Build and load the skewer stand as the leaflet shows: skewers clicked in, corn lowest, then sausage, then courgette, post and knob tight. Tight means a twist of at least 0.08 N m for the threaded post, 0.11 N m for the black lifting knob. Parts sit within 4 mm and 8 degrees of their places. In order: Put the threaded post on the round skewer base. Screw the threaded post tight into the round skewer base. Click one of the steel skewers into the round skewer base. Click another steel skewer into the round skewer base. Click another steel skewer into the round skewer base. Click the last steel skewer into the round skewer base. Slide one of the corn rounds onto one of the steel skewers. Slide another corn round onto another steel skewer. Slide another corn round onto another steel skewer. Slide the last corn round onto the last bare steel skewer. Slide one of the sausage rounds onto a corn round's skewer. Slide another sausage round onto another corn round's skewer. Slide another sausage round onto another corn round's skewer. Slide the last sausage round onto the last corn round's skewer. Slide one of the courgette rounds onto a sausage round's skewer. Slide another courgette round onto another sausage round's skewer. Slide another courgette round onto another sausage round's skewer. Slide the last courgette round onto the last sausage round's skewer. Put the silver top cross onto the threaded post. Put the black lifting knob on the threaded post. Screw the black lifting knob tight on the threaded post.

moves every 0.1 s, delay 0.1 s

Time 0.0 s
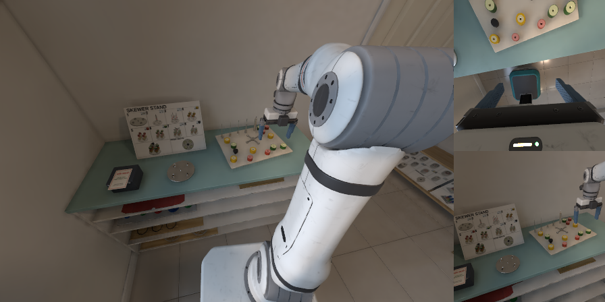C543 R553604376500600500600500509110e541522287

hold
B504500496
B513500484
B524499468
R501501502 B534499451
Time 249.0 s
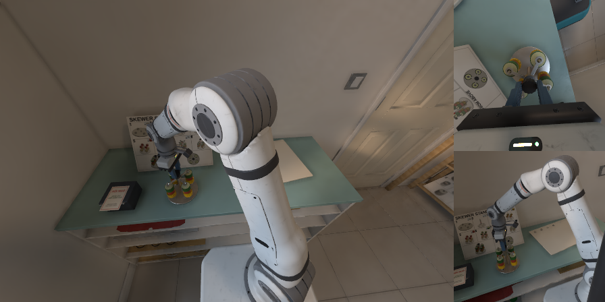C543 R448637354500600500463500407031e505530298

hold
hold
R500500500500500500515
R500500500500496500508
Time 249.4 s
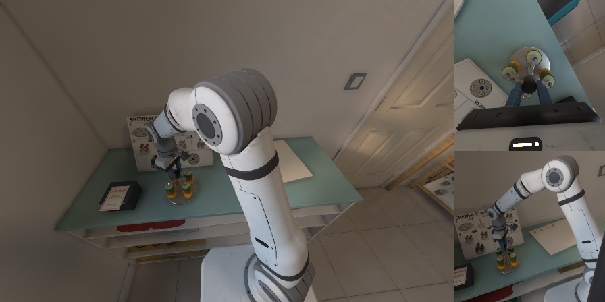C543 R448637354500600500458500409032e505530298

R500500500500478500500
R500500500500457500500
R500500500500445500500
R500500499499443500500
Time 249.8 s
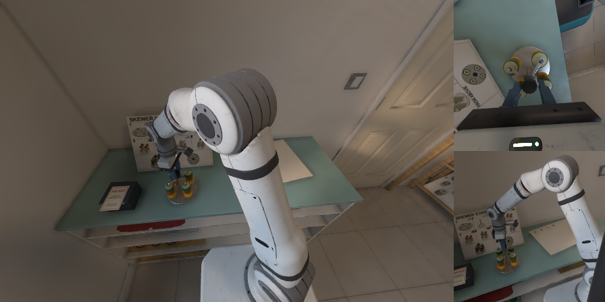C543 R448637353500600500506500400039e505530298

R500500499499443500500
R500500500500443500500
R500499500500443500500
R500499500500443500500
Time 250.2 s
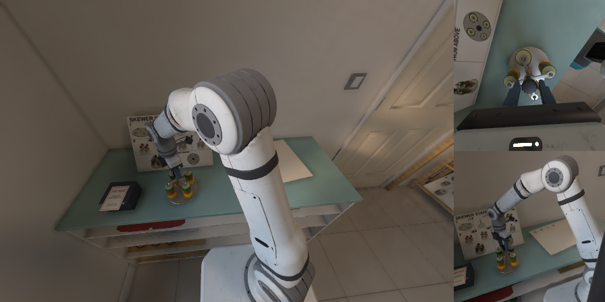C543 R448637353500600500575500434039e505530298

R500500500500443500500
R501500500500443500500
R500500500500443500500
R500500500500443500500
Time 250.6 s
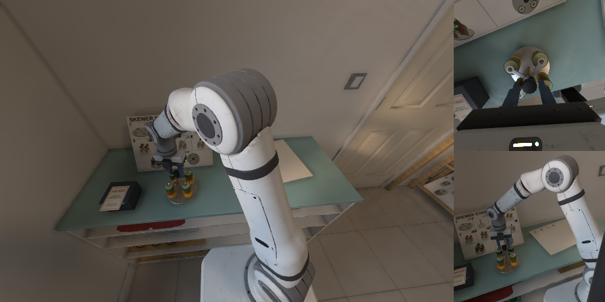C543 R448637353500600500600500508039e505530298

R500500500500443500500
R500500500500443500500
R500499500500443500500
R500500500500442500500
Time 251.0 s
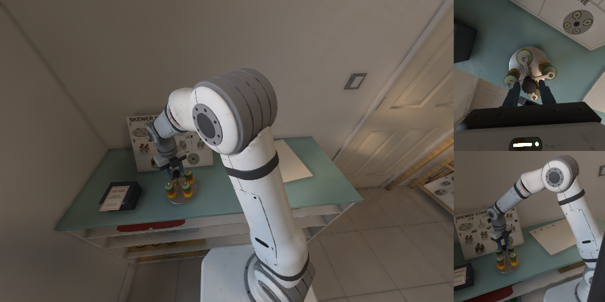C543 R448637353500600500571500570039e505530298

R500500500500442500500
R501500500500443500500
R500499500500443500500
R500499500500443500500
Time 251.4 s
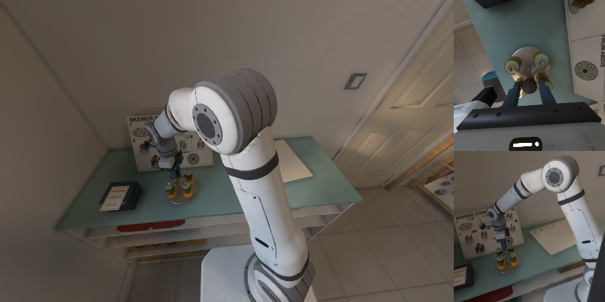C543 R448637353500600500489500599039e505530298

R500500500500443500500
R500500500500443500500
R500500500500443500500
R500500500500443500500
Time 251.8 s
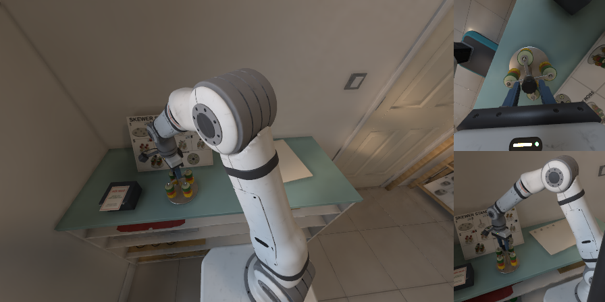C543 R448637354500600499428500569039e505530298

R500500500500443500500
R500500500500443500500
R500499499500443500500
R500500499500446500486
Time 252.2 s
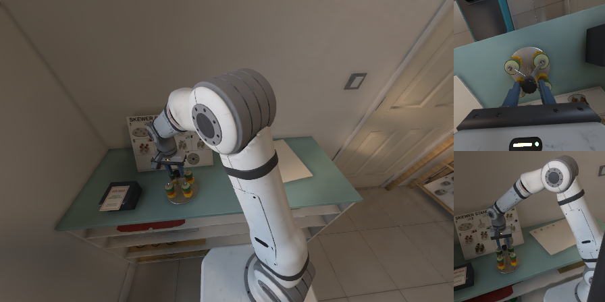C543 R448637354501600500401500486039e505530298

R500500500500465501500
R500500500500485501500
hold
R500500500500503500500
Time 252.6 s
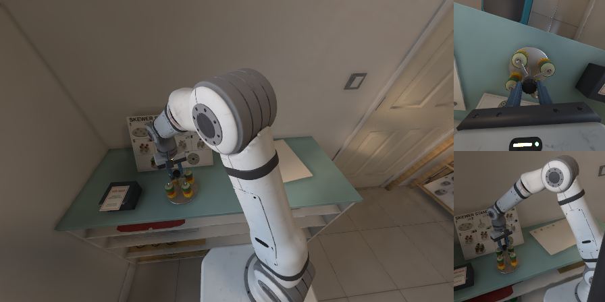C543 R448637353500600500410500456030e505530298

R500500500500522500500
R500500500500543500500
R500500500500555500500
R500500500500557500500
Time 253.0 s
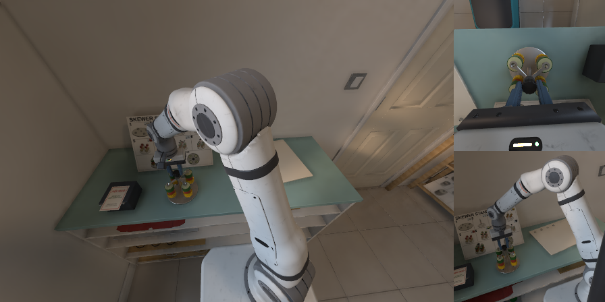C543 R448637353500600500400500503030e505530298

R500500500500557500500
R500500500500557500500
R500500501500557500500
R500500501500557499500
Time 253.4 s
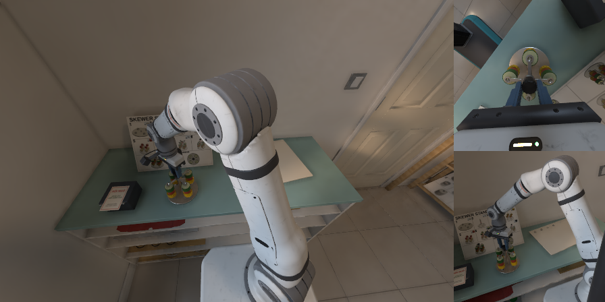C543 R448637353500600500425500567030e505530298

R500500500500557499500
R501500500500557500500
R501500500500558500500
R501500500500558499500
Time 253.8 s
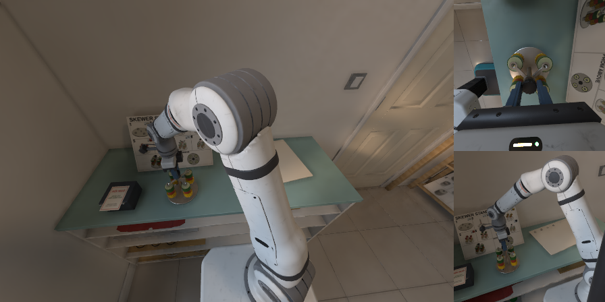C543 R448637353499600500496500600030e505530298

R501500500500557499500
R501500500500557500500
R500500500500557500500
R500500500500557500500
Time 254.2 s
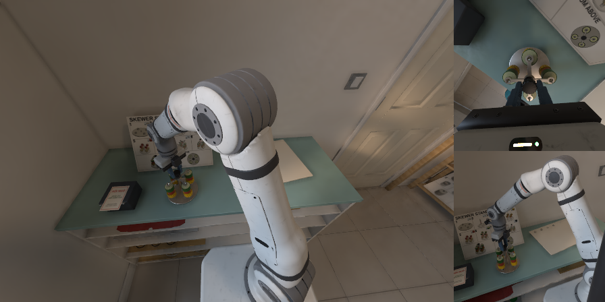C543 R448637353500600500576500565030e505530298

R500500499500557500500
R501500499500558500500
R500500499500558500500
R500500499500557500500
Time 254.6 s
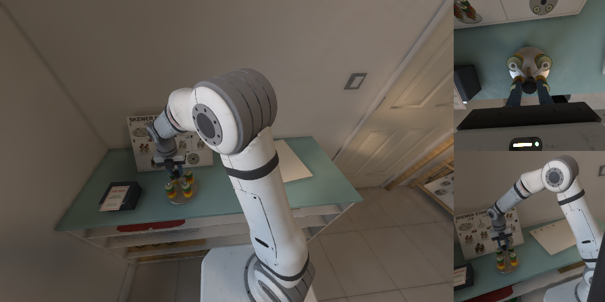C543 R448637353500600500600500501030e505530298

R500500499500557500500
R500500499500557500500
R500500499500557500500
R500500500500557500500
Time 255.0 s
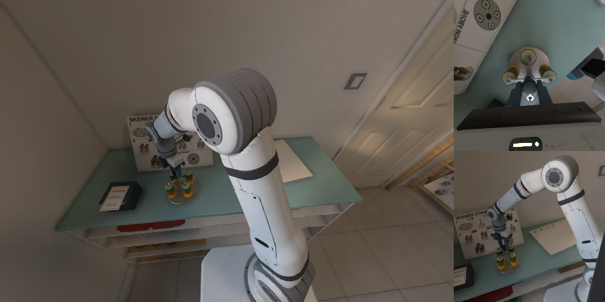C543 R448637353500600500571500429030e505530298

R500500500500557500500
R500500500500557500500
R500500500500558500500
R500500500500554500500
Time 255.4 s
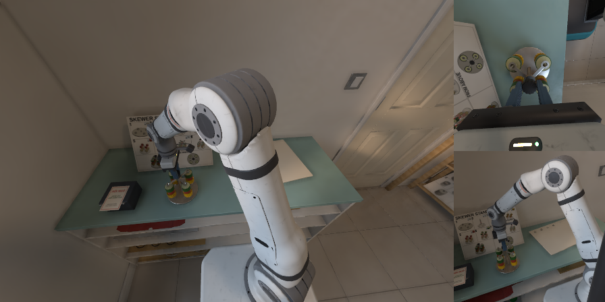C543 R448637353500600500488500401030e505530298

R500500500500535500500
R500500500500514500500
hold
hold
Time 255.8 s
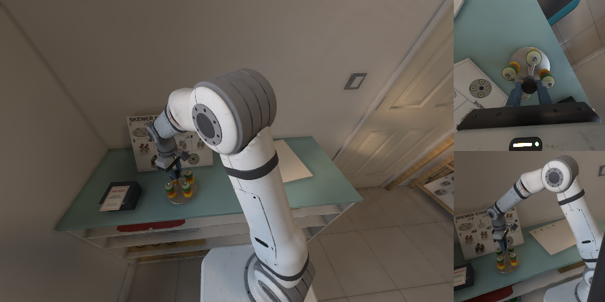C543 R448637353500600500458500409030e505530298

R500500500500500500515
R500500500500496500509
R500500500500478500500
R500500500500457500500
R500500500500445500500
R500500500500443500500
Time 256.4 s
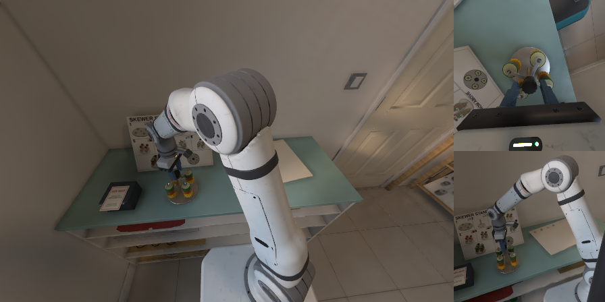C543 R448637353500600500496500400045e505530298

R500500500500443500500
R500500500500443500500
R500499500500443500500
R500499500500443500500
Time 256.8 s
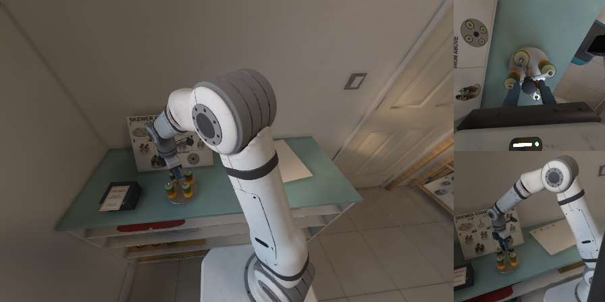C543 R448637353500600500569500427039e505530298

R500500500499443500500
R500500500499443500500
R500500500500443500500
R500500500500443500500
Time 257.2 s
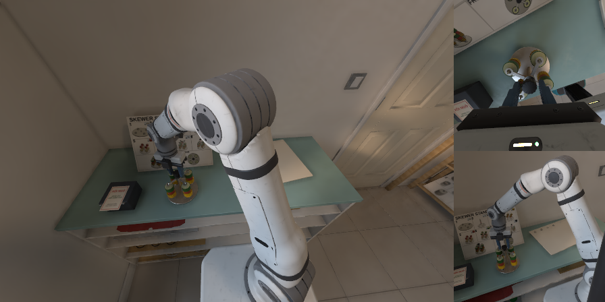C543 R448637353500600500599500489039e505530298

R500500500500443500500
R500500500500443500500
R500500500500443500500
R500499499500443500500
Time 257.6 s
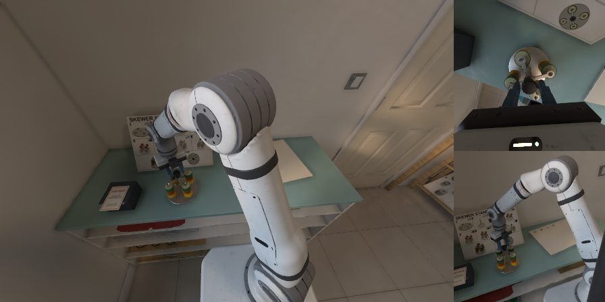C543 R448637353500600500571500571039e505530298

R500500500500443500500
R500500500500443500500
R500500500500443500500
R500500500500443500500
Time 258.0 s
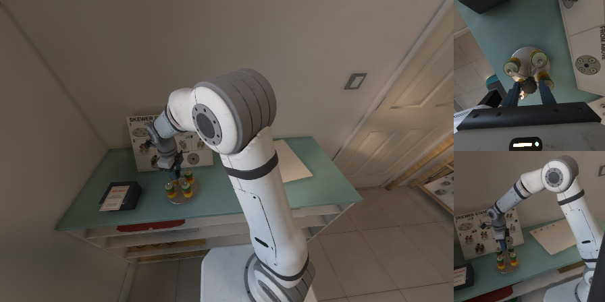C543 R448637353500600500509500600039e505530298

R500500500500443500500
R500499500500443500500
R500499500500443500500
R500499500500443500500
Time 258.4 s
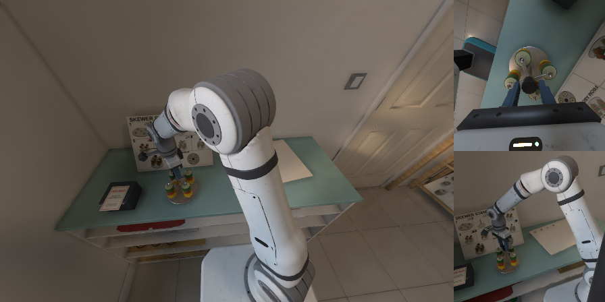C543 R448637354500600500435500576039e505530298

R501500500500443500500
R500500500500443500500
R500500500500443500500
R500500500500446500486
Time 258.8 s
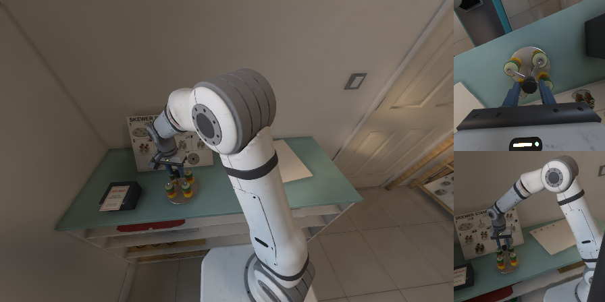C543 R448637354500600500400500497039e505530298

R500500500500464500500
hold
R500500499500497501500
R500500499500503501500
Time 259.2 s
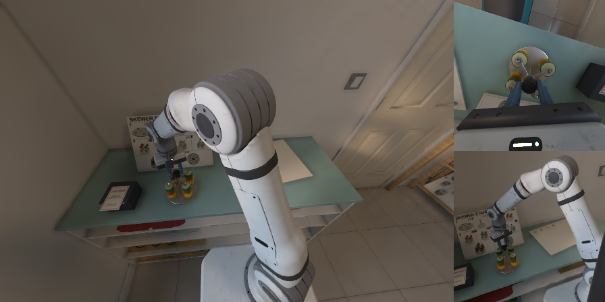C543 R448637354501600500410501456031e505530298

R500500500500522500500
R500500500500543500494
R500500500500555500500
R500500500500557500500
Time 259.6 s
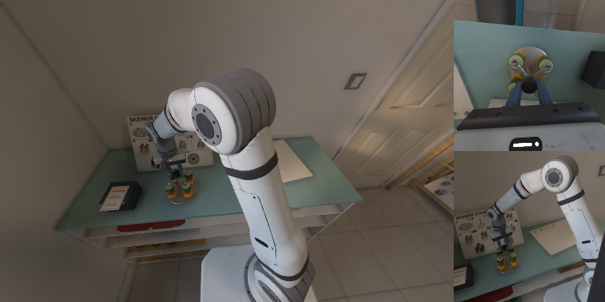C543 R448637354500600500400500493031e505530298

R500500500500557500500
R500500500500557500500
R500500500500557500500
R500500500500557500500
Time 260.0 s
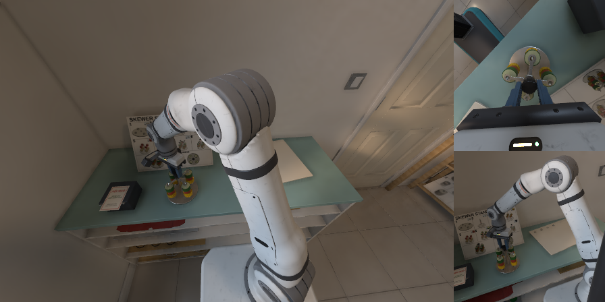C543 R448637354500600500425501566031e505530298

R500500500500558500500
R500500500500558500500
R500500500501557500500
R500500500501557500500
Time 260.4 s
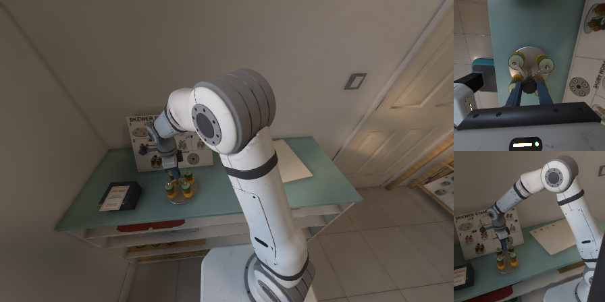C543 R448637353500600500496501600031e505530298

R500500500500557500500
R500500500500557500500
R500500500500557500500
R500500500500557500500
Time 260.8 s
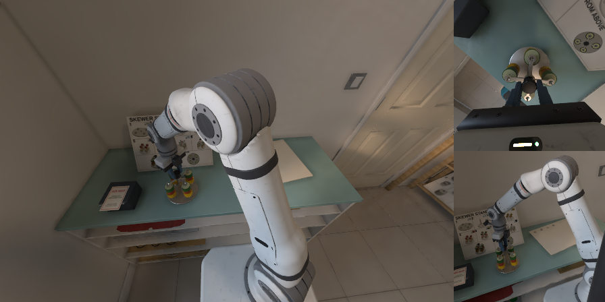C543 R448637353500600500561500579031e505530298

R500500500500558500500
R500500500500558499500
R500500500500557499500
R500500500500557500500
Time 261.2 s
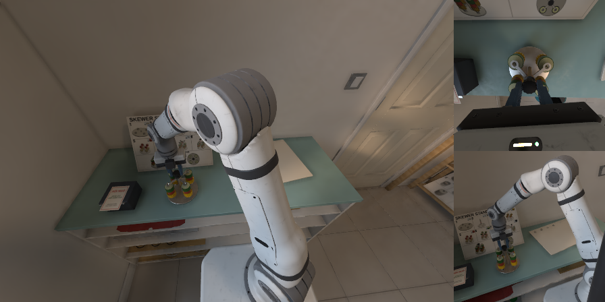C543 R448638353500600500600500501031e505530298

R500500500500557499500
R500500500500557499500
R501500500500557500500
R501500500500558500500
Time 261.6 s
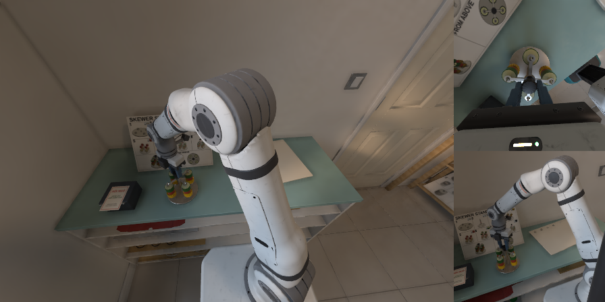C543 R448638353500600500571500429031e505530298

R500500500500558500500
R500500500500557500500
R500500500500557500500
R500500500500553500500
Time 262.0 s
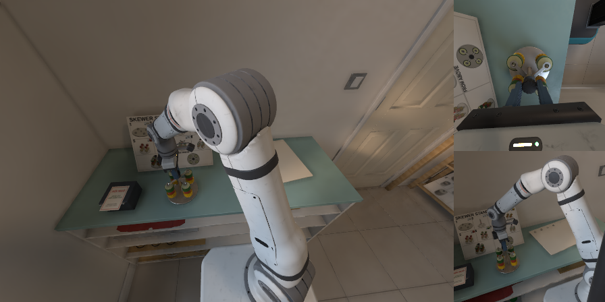C543 R448638353500600500498500400031e505530298

R500500500500535500500
R500500500500515500500
hold
hold
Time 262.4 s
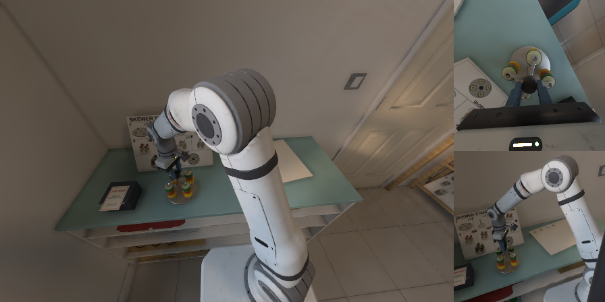C543 R448638354500600500458500409031e505530298

R501500500500499500514
R501500500500496500509
R500500500500477500500
R500500500499457500500
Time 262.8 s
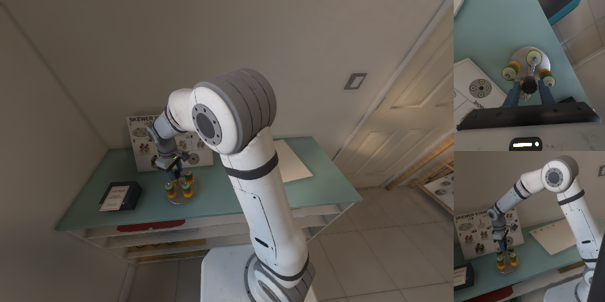C543 R448638354500600500460500408042e505530298

R500500500499445500500
R500500500500443500500
R500499500500443500500
R500499499500443500500
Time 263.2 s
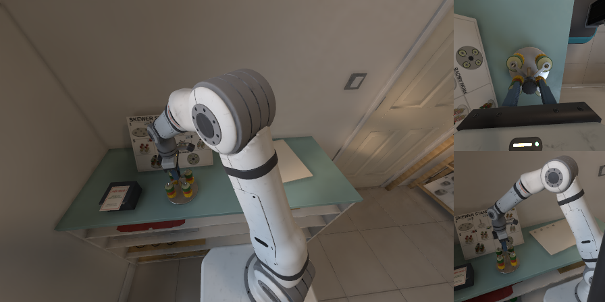C543 R448638353500600500526500403040e505530298

R500500500500443500500
R500500500500443500500
R500500500500443500500
R500500500500443500500
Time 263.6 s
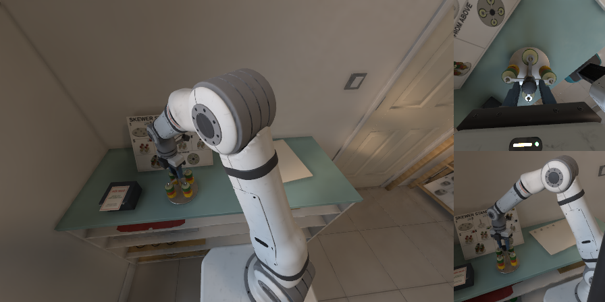C543 R448638353500600500592500460040e505530298

R500500500500443500500
R500500500500443500500
R500500500500443500500
R500500500500443500500
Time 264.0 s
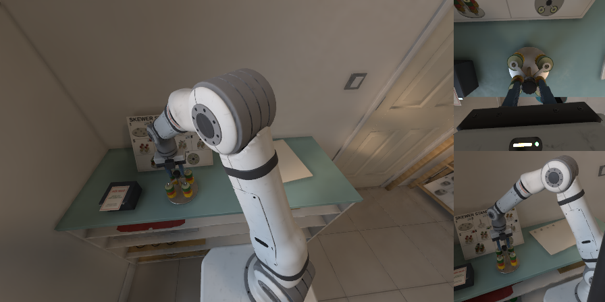C543 R448638353500600500593500538040e505530298

R500500499500443500500
R500500499500442500500
R500500500500442500500
R500499500500443500500
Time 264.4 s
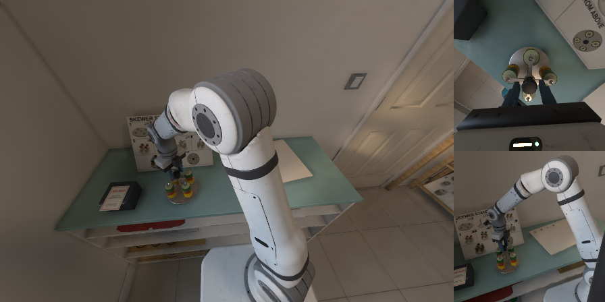C543 R448638353500600500537500593040e505530298

R500499500500443499500
R500499500500443500500
R500500500500443500500
R501500500500443500500
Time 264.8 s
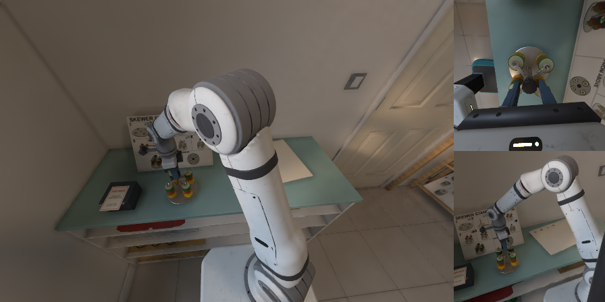C543 R448638353500600500469500595040e505530298

R500500500500443500500
R500500500500443500500
R500500500500443500500
R500500500500443500500
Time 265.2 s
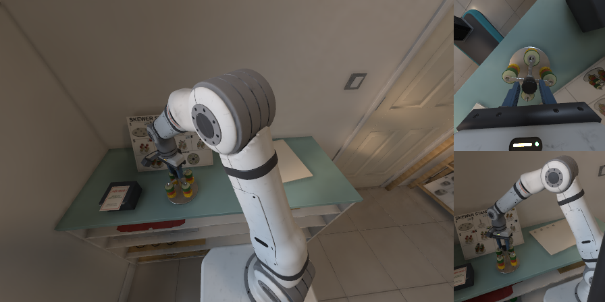C543 R448638354500600500410500544040e505530298

R500500500500443500500
R500500500500446500460
R500500500500464500500
R500499500500485501500
